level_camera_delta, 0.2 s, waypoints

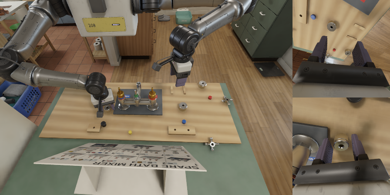R -228 598 419, 0 100 0, -95 0 -30, 46. L 113 435 449, 0 100 0, -20 0 98, 60. Base. Camera 1485, -4 78 62, 100 5 0

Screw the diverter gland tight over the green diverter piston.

R500500500 L510500502500481500500 B500500500
